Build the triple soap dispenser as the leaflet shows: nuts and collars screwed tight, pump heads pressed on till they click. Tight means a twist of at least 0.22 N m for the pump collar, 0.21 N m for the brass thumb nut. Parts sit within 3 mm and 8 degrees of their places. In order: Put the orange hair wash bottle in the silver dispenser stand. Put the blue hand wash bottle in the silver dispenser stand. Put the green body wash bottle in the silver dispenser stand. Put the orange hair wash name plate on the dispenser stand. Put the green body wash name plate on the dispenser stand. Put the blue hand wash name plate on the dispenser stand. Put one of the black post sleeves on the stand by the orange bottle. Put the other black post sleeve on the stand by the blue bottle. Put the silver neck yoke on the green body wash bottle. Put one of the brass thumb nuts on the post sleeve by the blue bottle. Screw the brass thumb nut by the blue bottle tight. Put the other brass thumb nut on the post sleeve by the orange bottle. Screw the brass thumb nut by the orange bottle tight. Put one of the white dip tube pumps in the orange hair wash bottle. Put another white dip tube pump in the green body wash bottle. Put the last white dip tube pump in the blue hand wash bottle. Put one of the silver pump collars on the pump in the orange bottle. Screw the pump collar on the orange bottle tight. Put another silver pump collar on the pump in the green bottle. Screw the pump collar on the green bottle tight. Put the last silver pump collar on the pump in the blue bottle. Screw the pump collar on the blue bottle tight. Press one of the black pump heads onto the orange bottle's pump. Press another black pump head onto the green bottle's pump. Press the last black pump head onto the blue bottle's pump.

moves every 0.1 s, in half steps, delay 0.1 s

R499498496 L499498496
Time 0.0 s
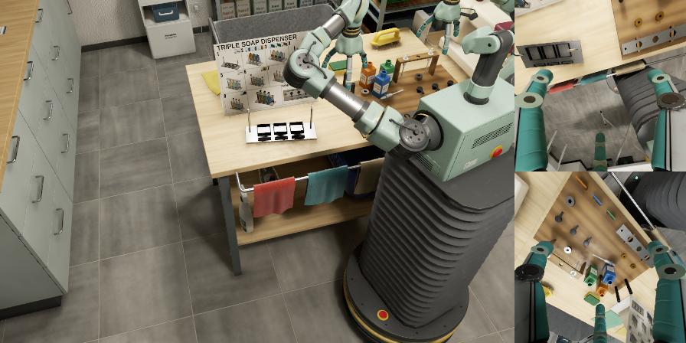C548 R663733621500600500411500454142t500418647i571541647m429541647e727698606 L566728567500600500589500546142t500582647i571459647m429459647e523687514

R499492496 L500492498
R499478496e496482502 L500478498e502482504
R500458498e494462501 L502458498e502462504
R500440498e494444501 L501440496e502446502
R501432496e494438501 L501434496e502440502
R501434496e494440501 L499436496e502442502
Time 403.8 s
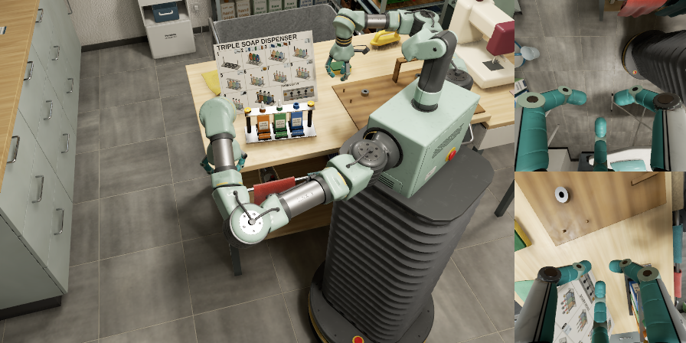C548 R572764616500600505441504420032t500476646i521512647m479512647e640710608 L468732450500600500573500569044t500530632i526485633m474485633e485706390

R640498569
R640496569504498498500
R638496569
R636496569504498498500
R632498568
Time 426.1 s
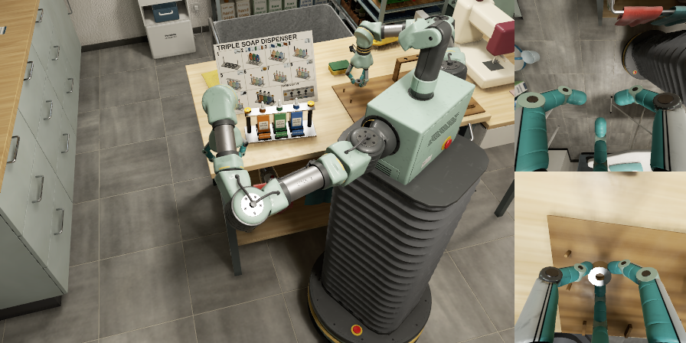C548 R595795644500600500599500490026t500479646i518510645m481511646e659721617 L468732462500600500573500569044t500530632i526485633m474485633e485706402

R381456424500424500500
R381452424500422500500
R382452428500422500500
R380452433498422500500
R380452431498422502500
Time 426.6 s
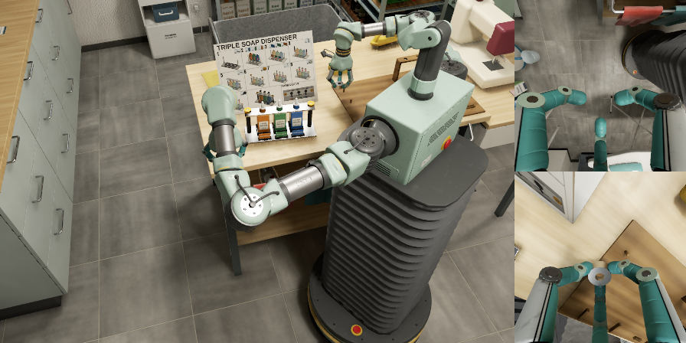C548 R572787630501600500591499541026t500479646i518511645m481511646e640716619 L468732462500600500573500569044t500530632i526485633m474485633e485706402

R380452429498424502500
R381450424500424502500
R383446424500424500500
R383448424500422500500t500517491i479489488
R383452424500422500500
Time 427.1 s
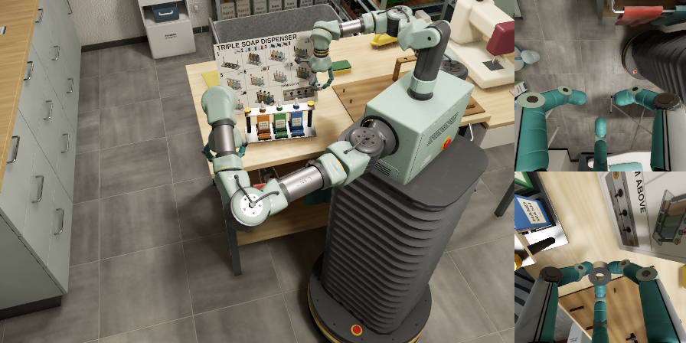C548 R548778616500600500558500581026t500479646i518511645m482511646e618710617 L468732462500600500573500569044t500530632i526485633m474485633e485706402

R385454424500422502500
R387452424500422502500
R388450426500422502500
R386450428500422502500
R382452426500422502500
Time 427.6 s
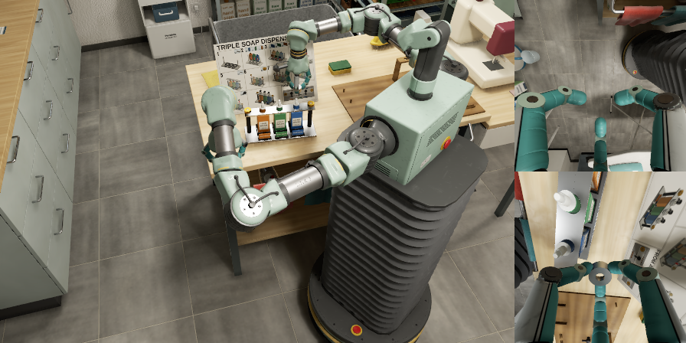C548 R524769601500600500509500600026t500479645i518511645m482511646e595702608 L468732462500600500573500569044t500530632i526485633m474485633e485706402

R380456427500422502500
R377464425500422502500
R384476428500424502500
R410498439500438502500
R440516457500456502500
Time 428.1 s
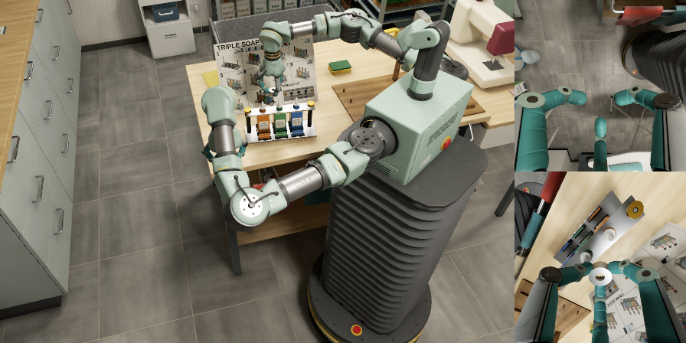C548 R500762587500600499458501591026t500480645i518511645m481511646e571698588 L468732462500600500573500569044t500530632i526485633m474485633e485706402

R471520478500474502500
hold
R500504498
hold
R504498498502500500500
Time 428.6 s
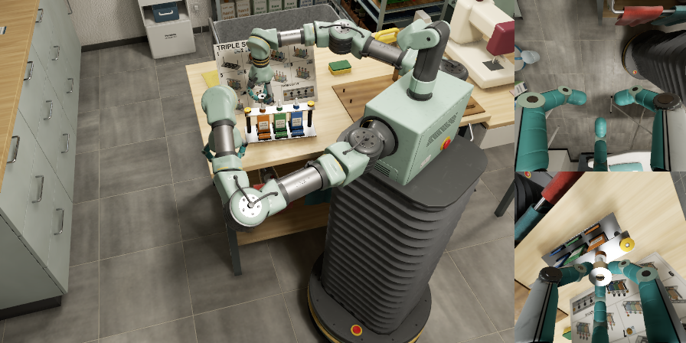C548 R492764582500600499441500581026t500480645i518511645m481511646e563701579 L468732462500600500573500569044t500530632i526485633m474485633e485706402

hold
hold
R504510499
R504522499
R504530499
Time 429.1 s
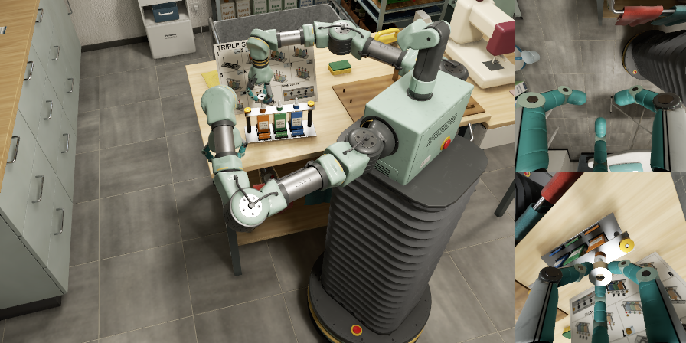C548 R491765582500600500441500580026t500480645i518511645m481511646e563701578 L468732462500600500573500569044t500530632i526485633m474485633e485706402

R504532499
R504528499
R504522499
R506514499
hold
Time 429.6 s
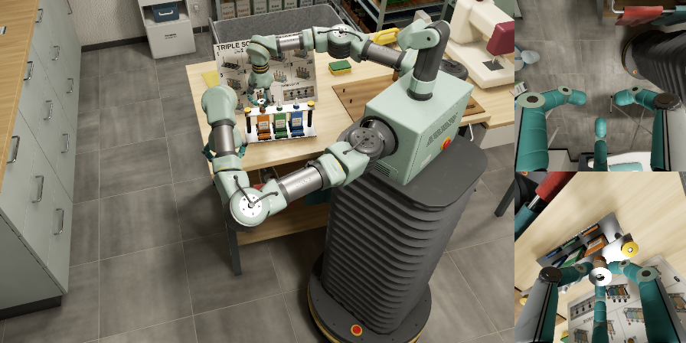C548 R491771582500600500441500581026t500480645i518511645m481511646e562705578 L468732462500600500573500569044t500530632i526485633m474485633e485706402

hold
hold
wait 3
R508498499
hold
hold
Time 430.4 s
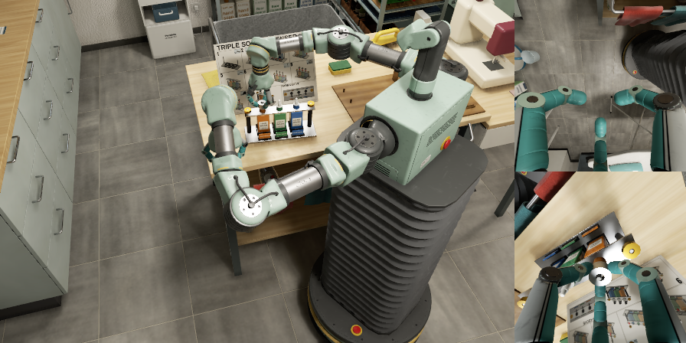C548 R491772582500600500441500581026t500480645i518511645m481511646e562706578 L468732462500600500573500569044t500530632i526485633m474485633e485706402

hold
R506496499
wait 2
R506502499
R506506499
R506508499
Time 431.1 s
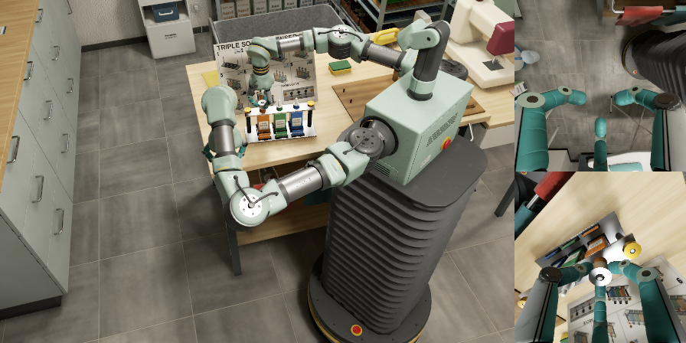C548 R491772582500600500441500581026t500480645i518511645m481511646e563705578 L468732462500600500573500569044t500530632i526485633m474485633e485706402

R506508499t500516493i479490489m524486486
hold
R506502497
hold
hold
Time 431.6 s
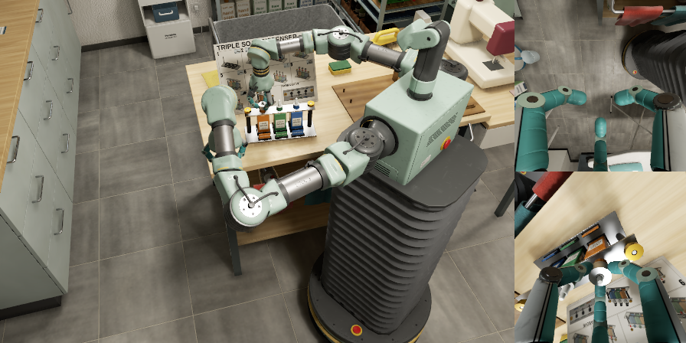C548 R492774582500600500441500581026t500479645i518511645m481511646e563707579 L468732462500600500573500569044t500530632i526485633m474485633e485706402

R506498499
hold
hold
R506500499
R506502497500506500500
R506502497500530500500
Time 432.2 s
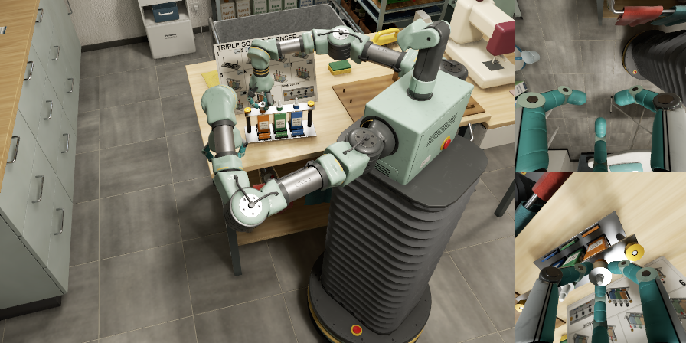C548 R492774582500600500441500581026t500479645i518511645m481511646e563707579 L468732462500600500573500569044t500530632i526485633m474485633e485706402

R506500497500560500500
R504500499500594500500
R504498499500620500500
R504498499500638500500
R506500499500646500500e497518494
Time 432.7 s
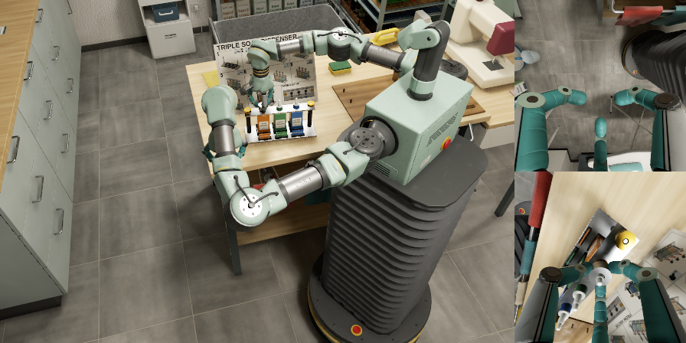C548 R492774582500600500488500599026t500480645i519510645m482511646e562707578 L468732462500600500573500569044t500530632i526485633m474485633e485706402

R506500499500648500500
R508500501500648502500
R506500501500650502500
R508500501500650500500
R506500501500650500500
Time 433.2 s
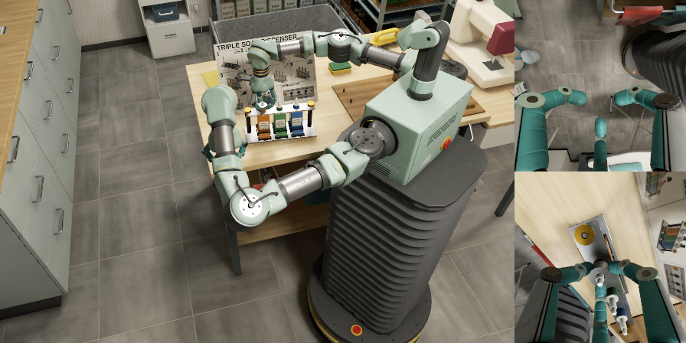C548 R492775582500600500577500564026t500480645i519510645m482511646e563709579 L468732462500600500573500569044t500530632i526485633m474485633e485706402

R506500501500650500500
R506500499500650500500
R506500499500650500500
R506500499500648500500i478491489m523486485
R506500499500648500500e493520491
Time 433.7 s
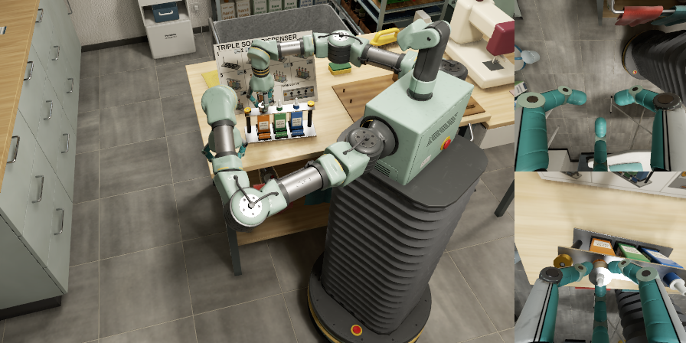C548 R492775582500600500595500469026t500479645i519510645m482511646e563711579 L468732462500600500573500569044t500530632i526485633m474485633e485706402

R508500499500650500500
R508500499500650500500
R508500499500650500500
R506500499500650500500
R506500497500650500500
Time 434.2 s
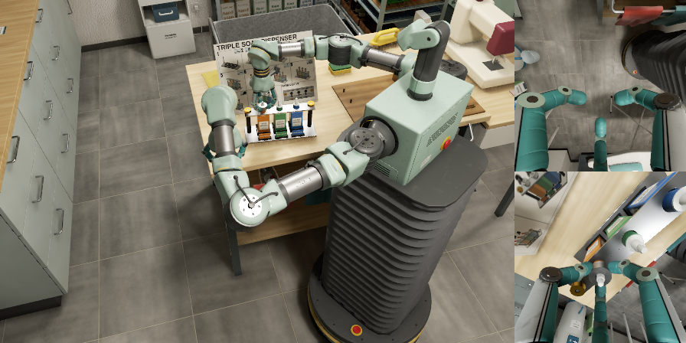C548 R492775582500600500525500403026t500479645i519510646m482511646e563713580 L468732462500600500573500569044t500530632i526485633m474485633e485706402

R504500498500650498500
R504500498500648498500
R504500498500648500500
R506500497500648500500
R506498497500650500500
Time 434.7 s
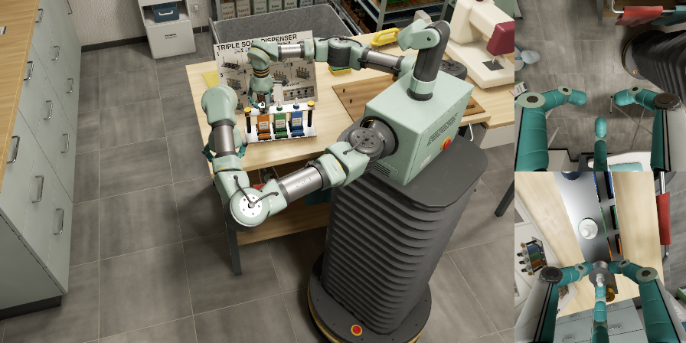C548 R492775582500600500432500427026t500480645i519510646m482511646e563715579 L468732462500600500573500569044t500530632i526485633m474485633e485706402

R506498497500650500500
R504498498500648500500e490522483
R504498498500634500500
R504498499500614500500
R504498499500578500500
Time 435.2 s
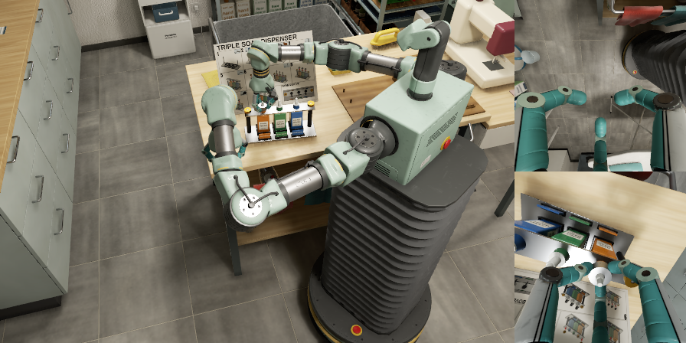C548 R492775582500600500401500515026t500480645i519510646m482511646e563719579 L468732462500600500573500569044t500530632i526485633m474485633e485706402

hold
Ri477492489m522485486
hold
R506498499
hold
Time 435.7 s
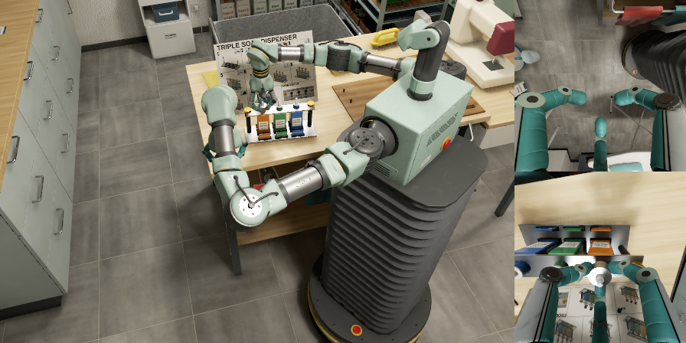C548 R491775582500600500408500540026t500480645i518511646m481511646e562720578 L468732462500600500573500569044t500530632i526485633m474485633e485706402

hold
Rt500512494i484493492m518489490
R506498499500494500500t500504498i494497498m507496497
R506498499500470500500t500499500i501500500m499500500
R506498499500440500500t500498500i502501500m499501500
R506498499500404500500t500497500i503502500m498502500
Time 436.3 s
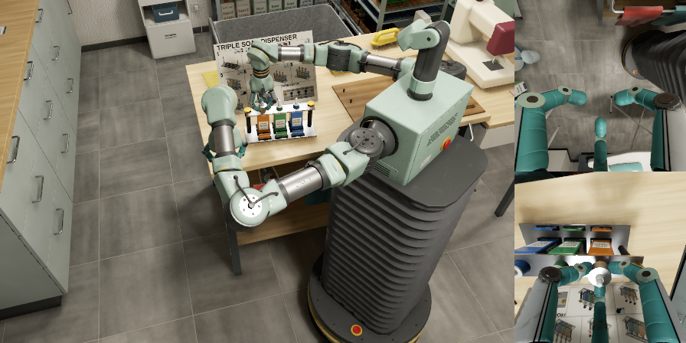C548 R492775582500600500407500536028t500478645i518512646m480511646e563720578 L468732462500600500573500569044t500530632i526485633m474485633e485706402

R506498499500378500500t500496500i503502500m497502500
R506496501500360500500t500494500i505503500m495503500
R506496501500354500500t500495501m496503500
R506496501500350500500m498502500
R504496499500350500500i502500501
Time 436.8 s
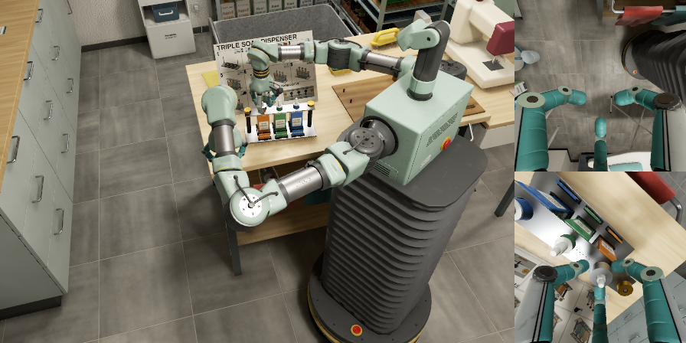C548 R492775582500600500408501460041t500472646i524515646m475514646e563717579 L468732462500600500573500569044t500530632i526485633m474485633e485706402

R504496499500348500500t500499500
R504496499500350500500
R504496499498348500500
R504494499498350500500
R506496499500348500500
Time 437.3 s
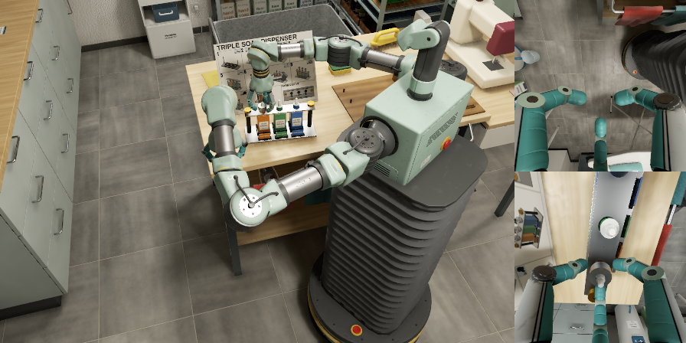C548 R492775582500600500485500401044t500470646i526515647m474515646e563714579 L468732462500600500573500569044t500530632i526485633m474485633e485706402

R506496499500350500500
R506496499500348500500
R504496499500348500500
R506498499500348500500
R506498499500350500500
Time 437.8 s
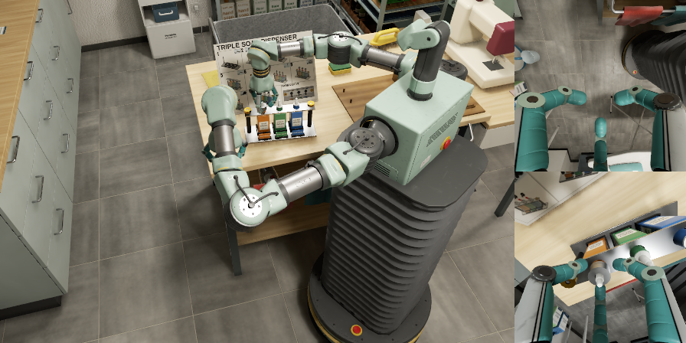C548 R492775582500600500577500436044t500470646i526515647m474515646e563711579 L468732462500600500573500569044t500530632i526485633m474485633e485706402

R506498499498350500500
R504496499498350500500e495502491
R504496499498348500500
R504498499500348500500
R504498499500348500500
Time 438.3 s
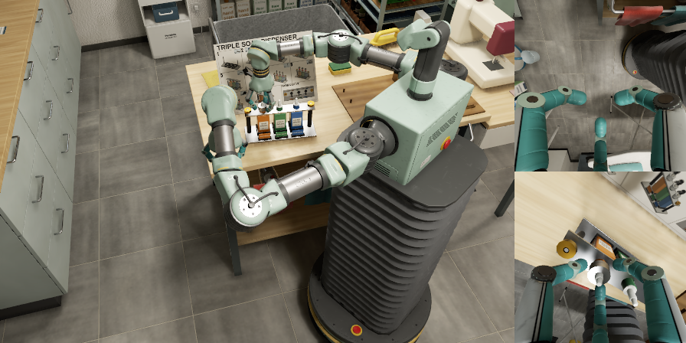C548 R492775582500600500595500532044t500470646i526515647m474515646e563710579 L468732462500600500573500569044t500530632i526485633m474485633e485706402

R504496499500352500500
R506496499500364500500
R506496499500384500500
R506498499500422500500
hold
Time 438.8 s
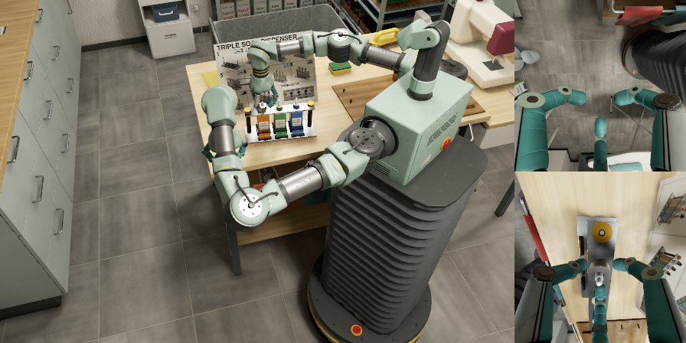C548 R492775582501600500529500596044t500470646i526515647m474515646e562709578 L468732462500600500573500569044t500530632i526485633m474485633e485706402

R506498499498482500500
hold
hold
hold
hold
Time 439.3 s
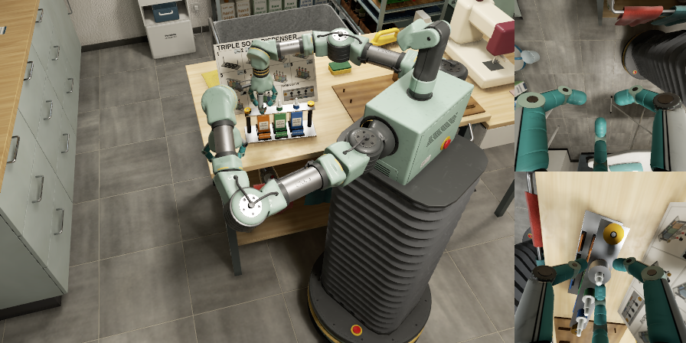C548 R492775582501600500510500600044t500470646i526515647m474515646e562708578 L468732462500600500573500569044t500530632i526485633m474485633e485706402

R506496497t500503500i496498499m503498500
R506496497500502502500t500511500i490494499m510494500
Rt500511500i490494500
R506496497502508502500t500502499i496498499m504498499
R504496498502530500500t500506496i489493494m509495494
R504498498500560500500t500514493i480488488m518490489
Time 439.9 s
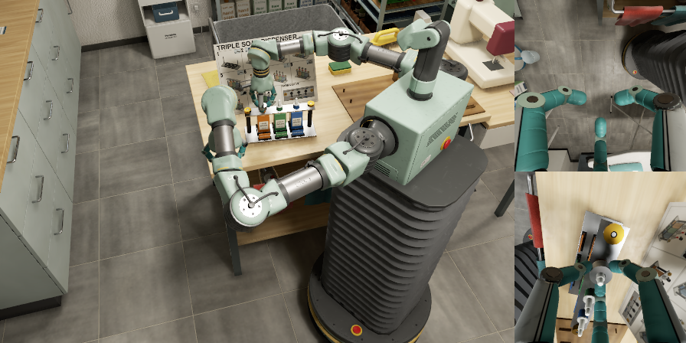C548 R492775582500600500511500599029t500477647i520512647m481511647e563708579 L468732462500600500573500569044t500530632i526485633m474485633e485706402

R504496498500594500500t500518491i477487486m521488487
R504496498500622502500t500517492m520489489
R506496497500640502500
R506496499500648502500t500510496i484491492m513492494
R508496499500650500500m512493494e493518495
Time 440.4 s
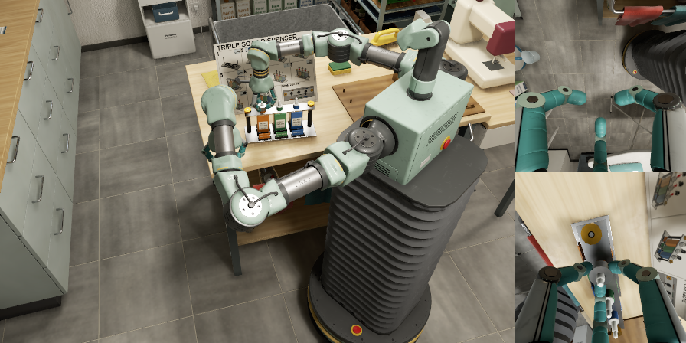C548 R491775582500600500566500575026t500478645i519510646m482510645e563709579 L468732462500600500573500569044t500530632i526485633m474485633e485706402

R506496499500652500500t500512495i482490490m515492492
R506498499500652500500t500515493i479489488m517490490
R506496499500652500500t500517492i477488487m519489489
R506496499500652502500
R506496497500652502500
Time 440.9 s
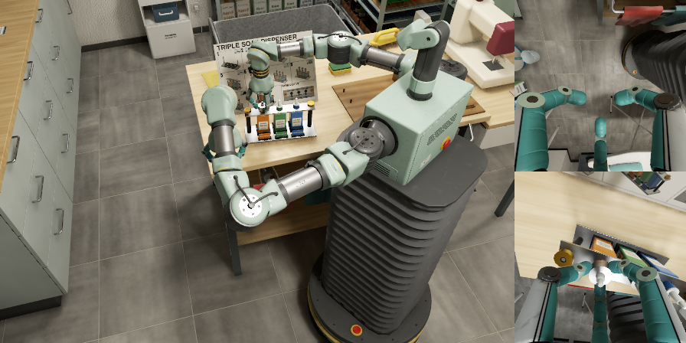C548 R491775582500600500599500483027t500478645i519510646m482510645e563711579 L468732462500600500573500569044t500530632i526485633m474485633e485706402

R506496499500652502500t500514494i481489489m517492491
R506496499500652500500t500515493i479488488m519491490
R506494499500652500500t500516492i478487486m520490489
R506494499500652500500
R506494499500652500500
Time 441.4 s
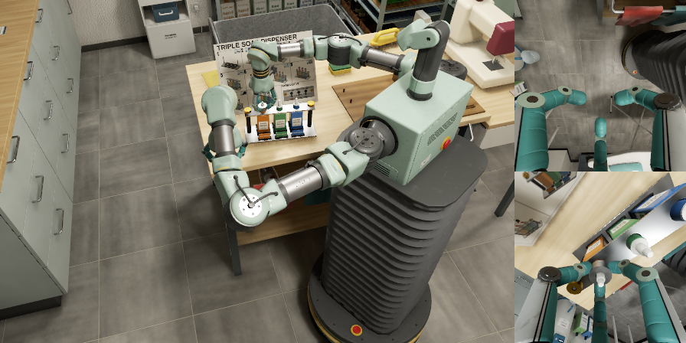C548 R491775582500600500537500407026t500478645i519510646m482509645e563713579 L468732462500600500573500569044t500530632i526485633m474485633e485706402

R506494499500652502500t500514494i481489489m516492492
R506496497500652502500t500515493i479488487m518491490
R506496497500652502500t500516492i478487486m519490489e497520490
R508496497500652500500t500514493i480488488m517492491
R508496497498652500500t500516492i478487486m519491489
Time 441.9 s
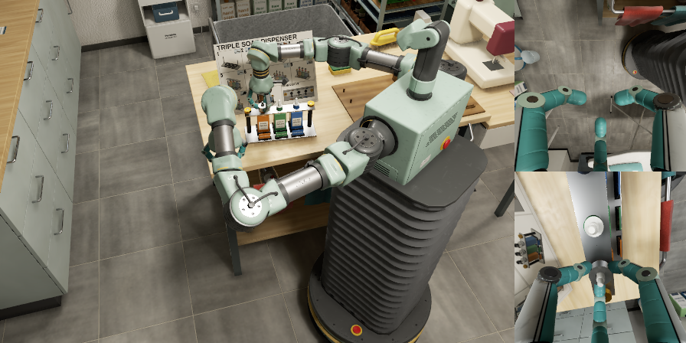C548 R491775582500600501440500420026t500478645i519510646m482509645e563715579 L468732462500600500573500569044t500530632i526485633m474485633e485706402

R508496497498652500500t500514494i480488488m517492491
R506496497500650500500t500516492i478487486m520491489
R506496497500636500500
R506496497500616500500
R506494497500578502500
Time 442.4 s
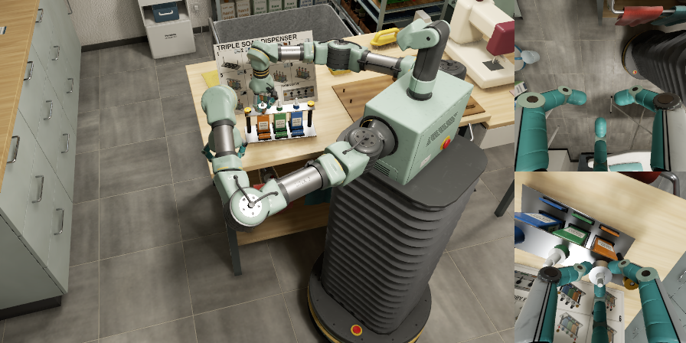C548 R491776582500600500400500508026t500478645i519510646m482510645e563719579 L468732462500600500573500569044t500530632i526485633m474485633e485706402

R506494497500544502500t500514494i480488488m517492491
Rt500516493i478486486m520490489
R506494499500506500500
hold
Rm519491490
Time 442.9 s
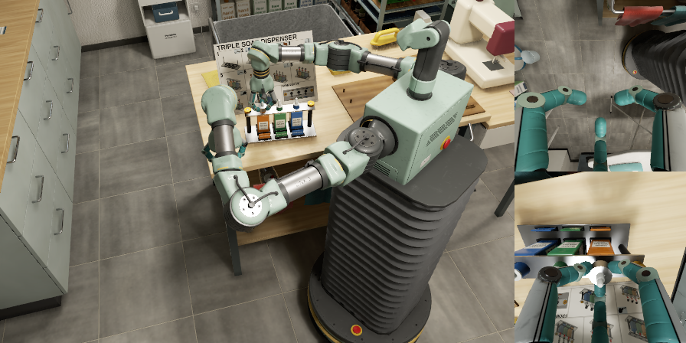C548 R492776582500600500409500541026t500479645i519510646m482510645e563720579 L468732462500600500573500569044t500530632i526485633m474485633e485706402

Rt500510496i484490491m513495494
Rt500508497i488492494m510496496
Rt500503499i496497498m503498499
R506496499500494500500t500499500i501500500m499500500
R506496499500472500500t500498500i501501500m499501500
R506496499500444500500t500497500i502501500m498501500
R506496499500410500500t500496500i503501500m497502500
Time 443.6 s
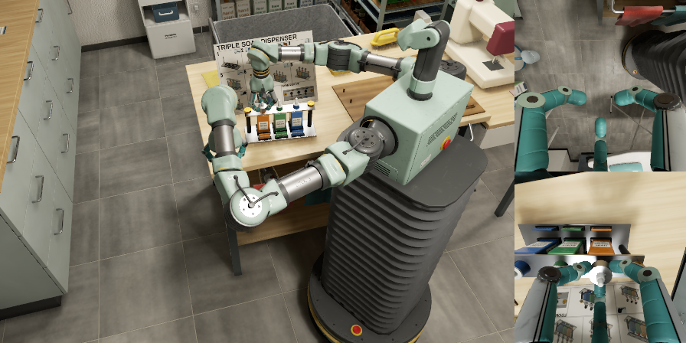C548 R492775582500600500407500538031t500477646i521512646m480511646e563719579 L468732462500600500573500569044t500530632i526485633m474485633e485706402

R506496499500386500500t500497500i503501500
R506498499500370500500m498502499
R506498499500362500500m499501499
R506498499500360500500t500499500i501501500m498501500
R504496499500358500500t500498500i502502500m498501501
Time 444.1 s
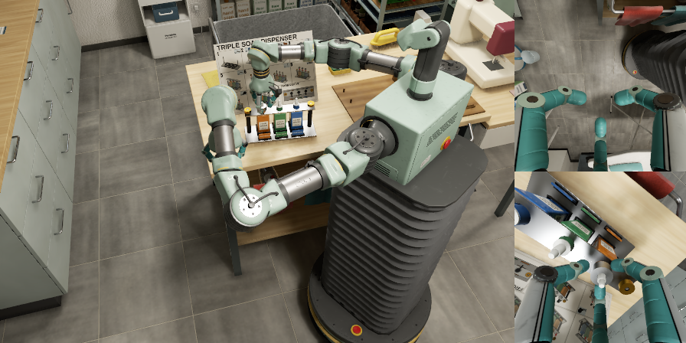C548 R492775582500600500406500467038t500473646i524513646m477513645e563717579 L468732462500600500573500569044t500530632i526485633m474485633e485706402

R504496499500358500500m498502501
R504496499500358500500t500498501e493498489
R506496497500358500500m499501501
R506498497500358500500
R506498497500358500500
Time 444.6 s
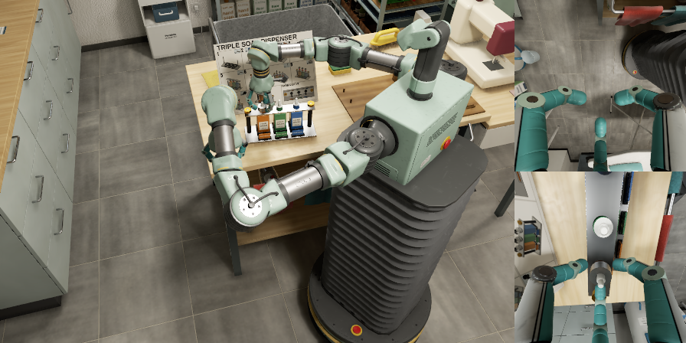C548 R492775582500600500473500404043t500470647i526515646m475515646e563715579 L468732462500600500573500569044t500530632i526485633m474485633e485706402

R504498499500358500500
R504498499500358500500
R506498499500358500500
R506496499500358500500
R506496499500358500500
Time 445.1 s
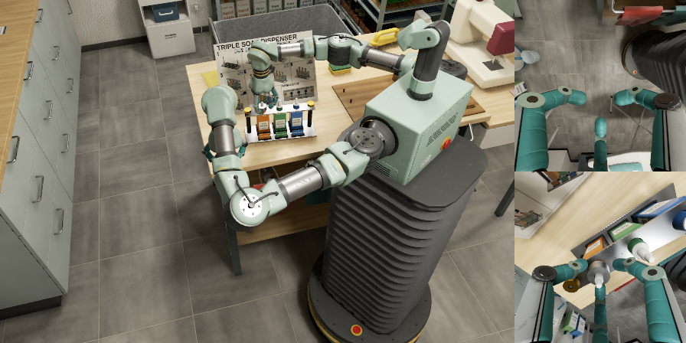C548 R492775582500600500563500423043t500470647i526515646m474515647e563713579 L468732462500600500573500569044t500530632i526485633m474485633e485706402

R506496499500358500500
R506498499500358500500
R506498499500360500500
R504496498500360500500
R504496499500358500500
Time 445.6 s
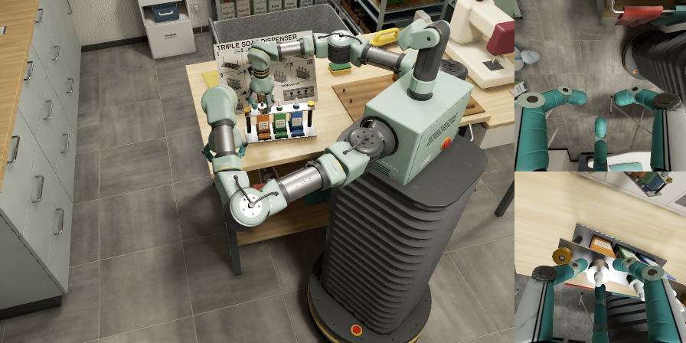C548 R492775582500600500600500507043t500470647i526515646m474515647e563711579 L468732462500600500573500569044t500530632i526485633m474485633e485706402

R504496499500358500500
R504498499500358500500
R504498499500360500500
R506498499500374500500
R506498499500392500500
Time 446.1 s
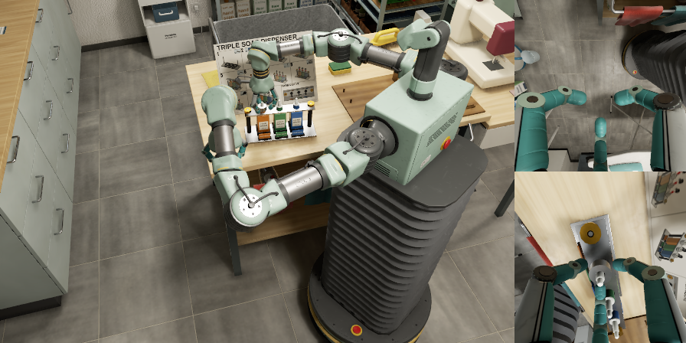C548 R492775582500600500552499586043t500470647i526515646m474515647e562709579 L468732462500600500573500569044t500530632i526485633m474485633e485706402

R506498499500426500500
hold
R506496499
hold
hold
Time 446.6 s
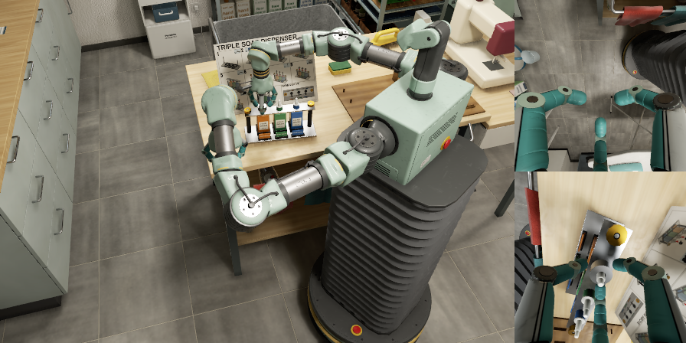C548 R492775582500600501505499600043t500470647i526515646m474515647e563708579 L468732462500600500573500569044t500530632i526485633m474485633e485706402

hold
Rt500505500i497498500m504498500
R504496499498502500500t500512500i490494500m510494500
R502498500t500509500i493496501m507496500
R502498500498506500500t500506498i493496498m508495497
R502500500500530500500t500511494i485491492m515491492
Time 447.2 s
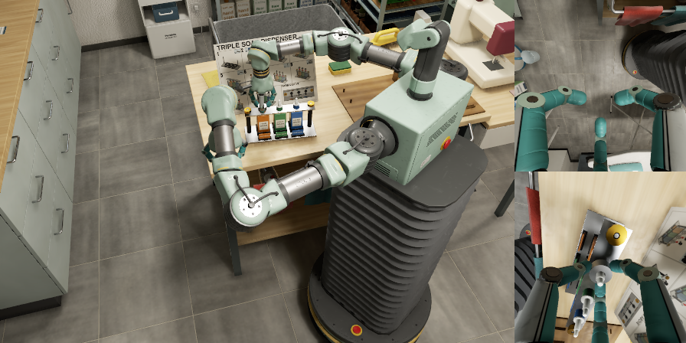C548 R492775582500600500505500600030t500478647i521512647m481511647e562708578 L468732462500600500573500569044t500530632i526485633m474485633e485706402

R504500499500560500500t500516492i479488488m520488488
R504498498500596500500t500513494i485490492m515492492
R504496498500622502500e498514498
R504496499500640502500m514491492
R506496499500648500500t500513494i484490491m515490491
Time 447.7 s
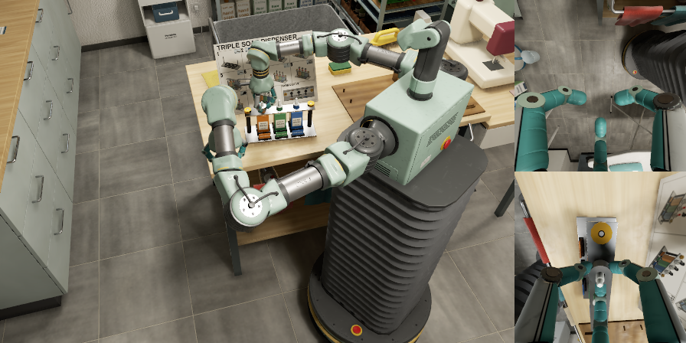C548 R491776582500600499546500589027t500479646i519511646m483511646e562709578 L468732462500600500573500569044t500530632i526485633m474485633e485706402

R506496499500652500500t500515493i482488490m517489490
R506496499500652500500t500517492i480487488m519488489
R506496499500652500500t500518491i479487487m520487488
R506496499500652500500
R506496499500654500500
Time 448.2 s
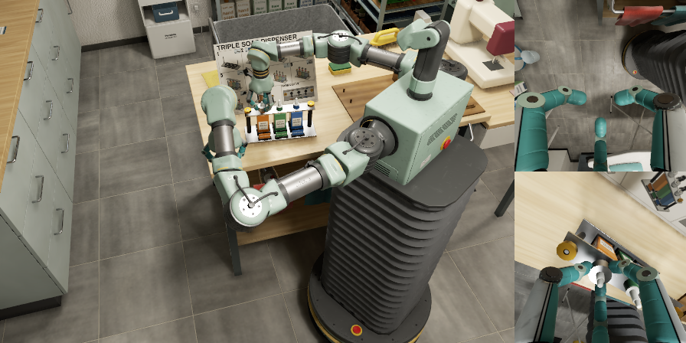C548 R491776582500600500600500509026t500479646i519511646m483511646e563711579 L468732462500600500573500569044t500530632i526485633m474485633e485706402

R506496499500654500500
R506496499500654500500
R508496499500652500500e495516493
R506496499500652500500e495522489
R506496499500652500500
